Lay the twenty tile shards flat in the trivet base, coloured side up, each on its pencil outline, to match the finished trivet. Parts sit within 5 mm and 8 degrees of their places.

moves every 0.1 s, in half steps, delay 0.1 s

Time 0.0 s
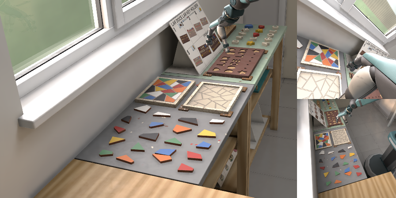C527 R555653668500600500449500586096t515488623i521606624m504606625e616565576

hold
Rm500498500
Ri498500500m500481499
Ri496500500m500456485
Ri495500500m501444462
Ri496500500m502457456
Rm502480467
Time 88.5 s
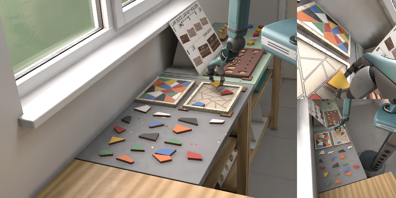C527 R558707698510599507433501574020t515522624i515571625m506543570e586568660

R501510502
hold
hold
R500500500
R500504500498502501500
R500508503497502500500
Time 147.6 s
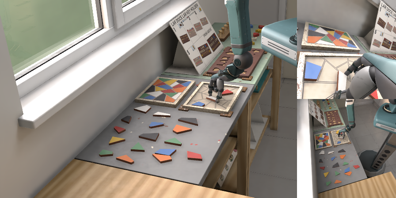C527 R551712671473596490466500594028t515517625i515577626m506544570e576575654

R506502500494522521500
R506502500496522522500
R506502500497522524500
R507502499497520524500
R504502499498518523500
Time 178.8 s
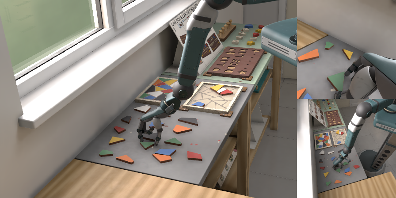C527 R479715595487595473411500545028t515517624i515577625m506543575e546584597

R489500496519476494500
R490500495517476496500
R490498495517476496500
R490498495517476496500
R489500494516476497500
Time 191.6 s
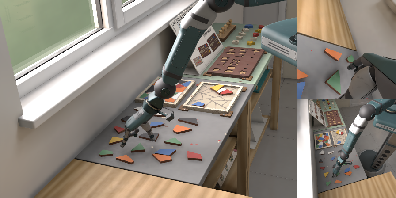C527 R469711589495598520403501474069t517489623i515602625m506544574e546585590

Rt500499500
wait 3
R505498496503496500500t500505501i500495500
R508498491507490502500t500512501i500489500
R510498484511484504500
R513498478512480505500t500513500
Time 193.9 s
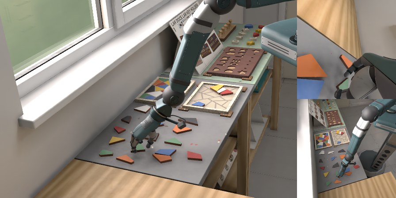C527 R473714581483593532412501452024t515520624i515574626m507543574e546585584

R497502500496504498500
R496500501492508497500
R491498502490514495500
R489498502486518493500
R489500502483522493500
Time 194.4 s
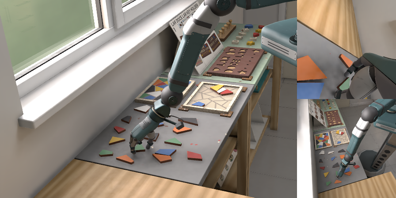C527 R472715581487595528410501457024t515519624i515574626m507543574e546586585

R488500505482526494500
R487500506482526494500
R487500506482526497500
R488500505483524499500
R491498505485522497500
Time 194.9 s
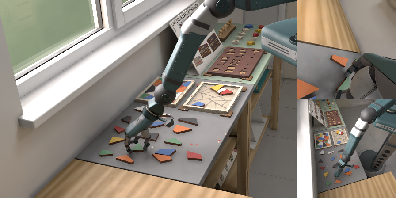C527 R469715582497599513402500479025t515519624i515574626m507543574e546588587

R493498504489516499500
R495500504492510499500
R500500503497506500500
hold
R500500500500500500500
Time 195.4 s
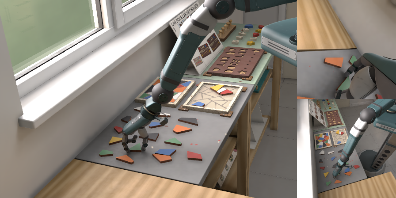C527 R468715582500600504400500493025t515519624i515574626m507543574e546590588

hold
hold
R501494502
R501488502t500495500i500505500
R500486500t500492500i500508500
R500484500
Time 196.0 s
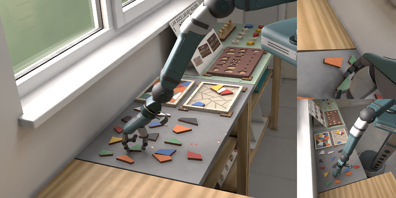C527 R468714583500600504400500493026t515518624i515575626m507543574e546588588

R498488501503496500500
R497494505508490501500
R495500510513484502500
R494502511515480503500
R495502510515482503500
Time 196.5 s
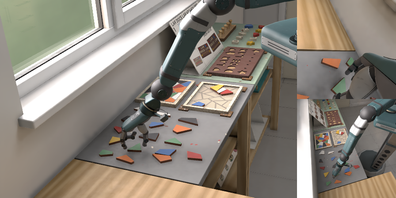C527 R467712584498600510401500486036t515511624i515582626m507543574e546587588

R497502508510488502500
R497502505504494502500
hold
hold
R503500500500500500500
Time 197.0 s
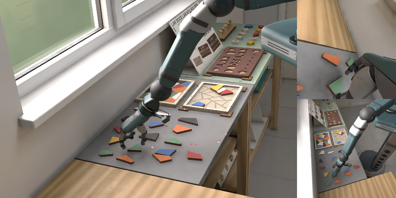C527 R466712586495598517403500476036t515511624i515582626m507543574e546588588

hold
R500500500
R499504498
R500508497500498500500
R500508497
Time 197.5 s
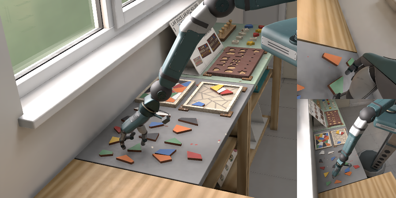C527 R466713586496598517403500476036t515511624i515582626m507543574e546588588

R500506497
R500506500
R500506500
R500504500
R500504500
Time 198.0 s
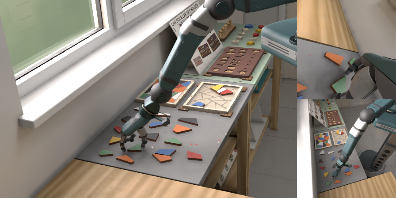C527 R466715585495598517403500475036t515511624i515582626m507543574e546590588

hold
R501502502
R500500500
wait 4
Ri500501499
R501500502
hold
Rt500505500i500495500
hold
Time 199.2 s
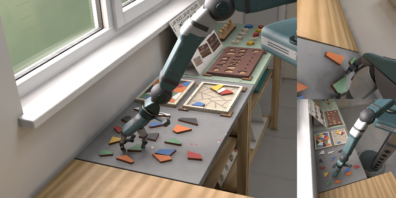C527 R466715585495598518403500475037t515511624i515583625m507543574e546591588

hold
Rt500504500i500495500
Rt500501500i500498500
Rt500502500i500497500m500500498
Rt501504500m500500497
hold
Ri501497500m500500497
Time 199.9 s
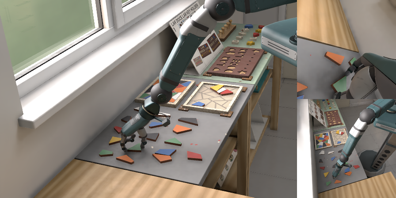C527 R466715585495598518403500475031t515514625i515578625m507543572e546591588

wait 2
R500498500
hold
R498496501
R500494500
hold
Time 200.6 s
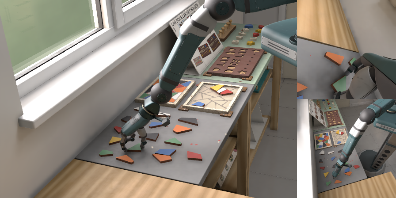C527 R466715585495598518403500475031t515515625i516578625m507543569e546591588

hold
hold
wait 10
R500492500
R501486502
R504480505500500500500
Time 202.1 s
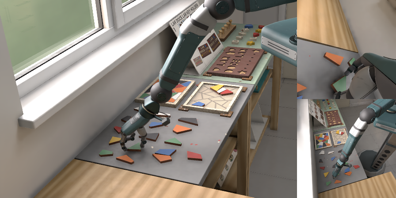C527 R466714585495598517403500475031t515515625i516578625m507543569e546589588

R507478508
R515480514500502500500
R521482521500504500500
R528488526500504500500
R532490528500504500500
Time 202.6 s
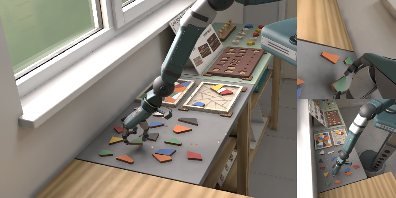C527 R469709588495598518403500477030t515515625i516578625m507543569e546582590

R537494531500506500500
R540494537500506500500
R543496540500508500500
R544496541499508498500
R544496541500508497500
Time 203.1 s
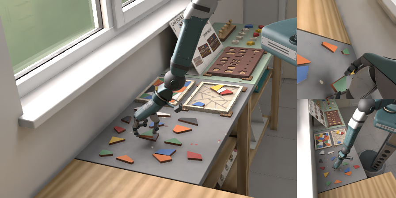C527 R479707597496598518402499483030t515515625i516578625m507543569e547575594

R547498542502508499500
R547498542500508500500
R545498543500510500500
R545500543500510500500
R545500543500510500500
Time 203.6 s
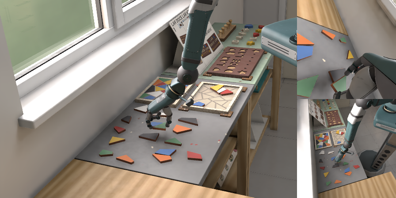C527 R491706608498598518400499491030t515515625i516578625m507543569e548570601

R545498543500510500500
R545498543502510499500
R547500542502510499500
R547500542500512500500
R546500544500512500500
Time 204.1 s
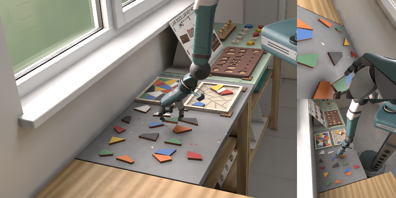C527 R504706619499598518400499500030t515515625i516578625m507543569e550567609

R546498544502512499500
R545498543502512499500
R545500543500512500500
R545500543500512500500
R546500544500512500500
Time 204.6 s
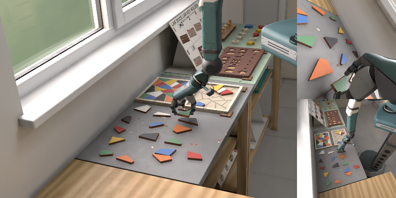C527 R516706630501598518401499511030t515515625i516578625m507543569e553566618

R546500544500514500500
R545502543500514500500
R545502543502514499500
R546500544502514499500
R548500543500514500500
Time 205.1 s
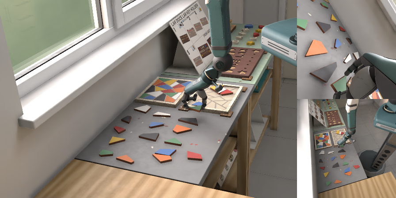C527 R528706641504598518403499524030t515515625i516578625m507543569e557566628

R545502543500514500500
R545502543500514500500
R548500543500516500500
R545500543500514500500
R543502540502514499500
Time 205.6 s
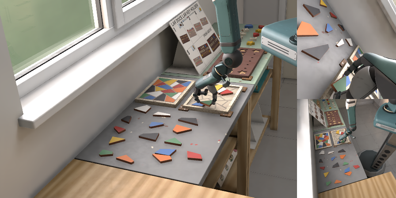C527 R541706652506598517407499537030t515515625i516578625m507543569e563566638

R541502536500512500500
R536502532500512500500
R532504531500510500500
R529504528500510500500
R525504523500508500500
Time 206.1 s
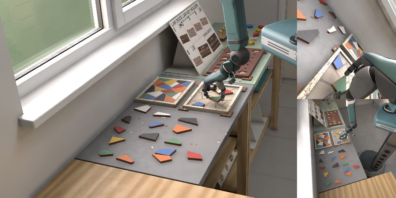C527 R551707661508598517412499548030t515515625i516578625m507543569e569567646

R520506517502506499500
R513510512502504499500
R508512506
R504508502500502500500
hold
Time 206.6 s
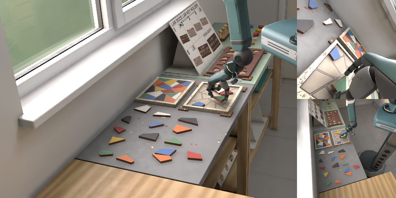C527 R555709665509598517415499552030t515515625i516578625m507543569e572569649

hold
hold
R499504498
R499508498
R499506498501500502500
R499504498
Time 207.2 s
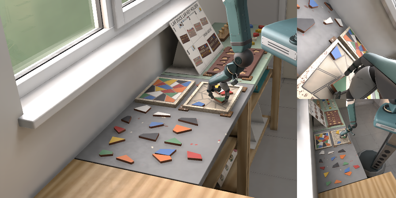C527 R555711665509598516415499553030t515515625i516578625m507543569e572571650

R500506500
R500508500
hold
R500502500
R500502500
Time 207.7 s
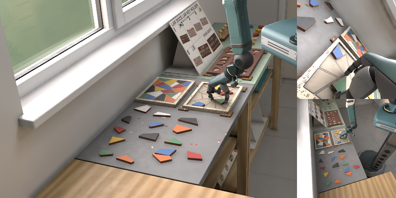C527 R555712665509598517415498553030t515515625i516578625m507543569e572572650

R500502500
R500502500
R500502500
R500500500
hold
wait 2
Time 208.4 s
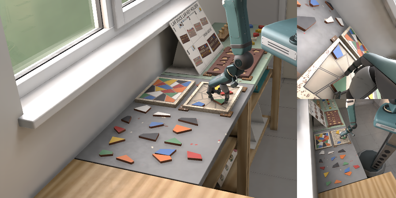C527 R555712665509598517415499553030t515515625i516578625m507543569e572573650

hold
hold
Rt500502500i500498500
Rt500501500i500499500
Rt500498500i500502500
Rt500497500i500503500
Rt500497500
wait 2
Rt500499500
R500498500t500499500
R500494500
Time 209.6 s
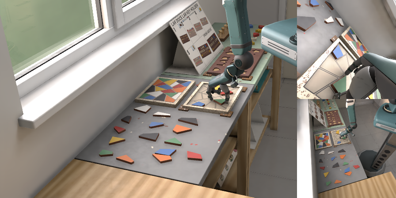C527 R555712665509598517415498553035t515512625i516581625m507543569e572573650

R500488500m500500502
R500482500m500500503
R502476499m500500504
R500474500
R500478500
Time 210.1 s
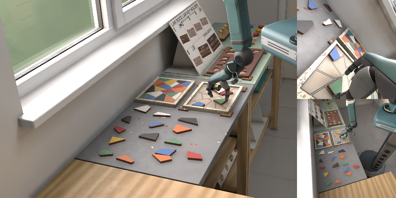C527 R555708665508598517415498553035t515512625i516581625m507543573e572569649

R500484500t500501500
R500492500
hold
R500498500
hold
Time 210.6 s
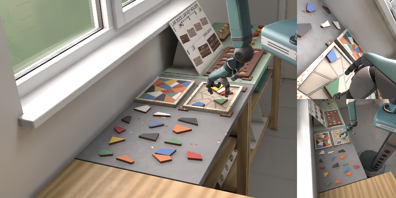C527 R555705665508598517415498553035t515512625i516581625m507543574e573565649

hold
R489494491500496500500t500505500i500495500
R475488480500492500500
R460482469500486500500
R449478459502480499500t500504500i500496500
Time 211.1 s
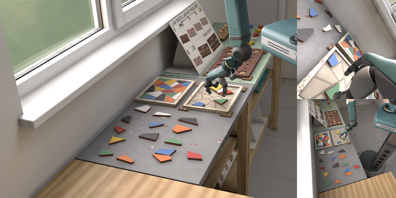C527 R551703662508598517413498549029t515516625i516577626m507543574e571564647

R437474452504474499500t500500499i500499500
R427472444504470499500t500509498i500490498m500500499
R424474439507468499500t500503500i500499500m499500501
R424474439510466499500t501510499i501491499m500500499
R426478439510468499500t500498501i500503501m500500501
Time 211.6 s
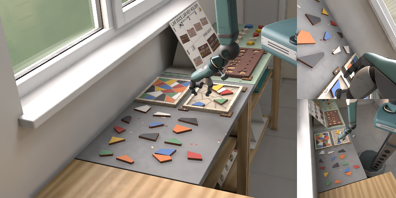C527 R533696648504597524403498524020t515522624i516571625m506543574e563557633

R428480438510468499500
R428480438511468501500
R426478439513468502500
R429480440513468502500
R431482438514468501500
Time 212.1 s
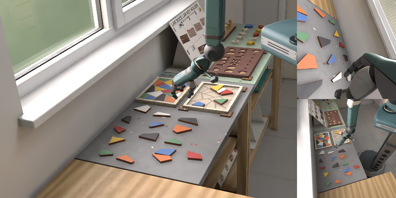C527 R513690633495594535400497493022t515521625i516572626m507543574e557553618

R428484438514468501500
R425486435514468504500
R424486434514470504500
R424486434514470504500
R422486435514472504500
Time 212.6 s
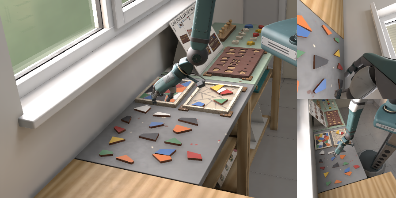C527 R492686617481588544407498464022t515520625i516573626m507543574e553554605

R422486435512474505500
R424488436511476504500
R422492435510478505500
R422494435507480505500
R422494435507482505500
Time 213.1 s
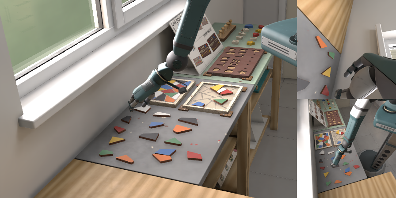C527 R470683601468582548418501443022t515520625i516573626m507543574e550558594

R421494436505484503500
R424496436504486502500
R430496441501488502500
R440496449501492502500
R455498460498494501500
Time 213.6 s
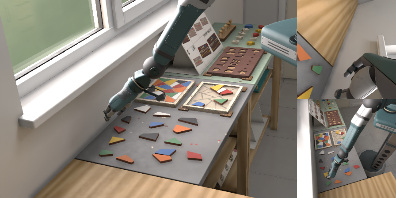C527 R449682585460579546426502433022t515520625i516573626m507543574e547569586

R467500471498496501500
R483498483
R496498493
R500498497
hold
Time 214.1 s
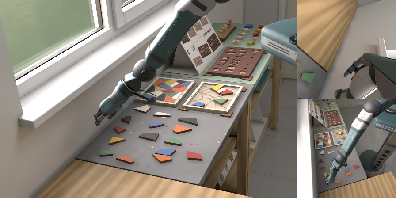C527 R443681580459579545428502431022t515520625i516573626m507543574e547575583

hold
R500508500e500508500
R501522502e500522500
R501536502e500536500
R500548500e500546500
R500546500e500546500
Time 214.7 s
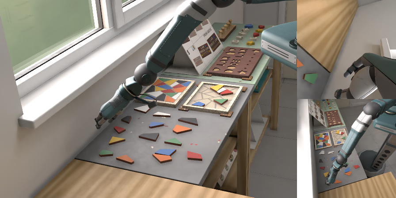C527 R443686580459579545428502431022t515520625i516573626m507543574e547580583

R500546500e500546500
R501544502e500544500
R500540500e500540500
R500536500e500536500
R500532500e501532502
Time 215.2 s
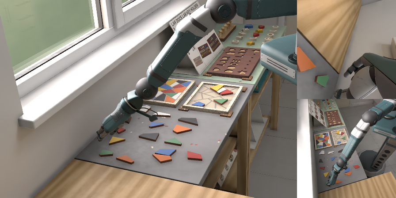C527 R443699580459579545428502431022t515520625i516573626m507543574e546593583

R500532500e503532500
R500536500e500538500
R500534500e503534500
R501522502e500524500
hold
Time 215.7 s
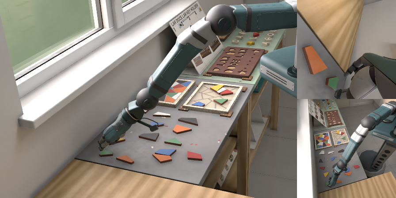C527 R443708580459579545428502431022t515520625i516573626m507543574e547603583

hold
hold
hold
hold
R502510499
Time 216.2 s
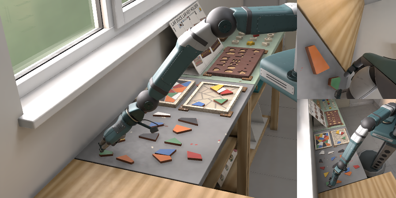C527 R443709580459579545427502431022t515520625i516573626m507543574e547603583

R500518497
R500520497
R502516499
R500512500
R500510500
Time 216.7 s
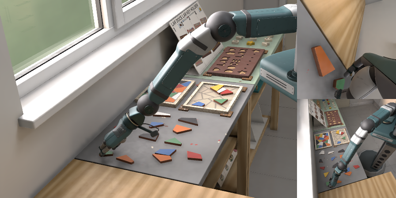C527 R443713579459579545428502431022t515520625i516573626m507543574e546607583

R501508502
R500504500
R500500500496504495500
R497498500491508492500
R494498500486514491500
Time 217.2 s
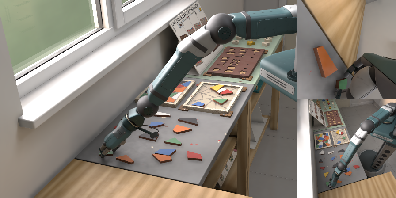C527 R443715579462581544426502433022t515520625i516573626m507543574e546609583

R494498500484518488500
R493498501483520486500
R493498501481520487500
R493498501481522487500
R493498501481522490500
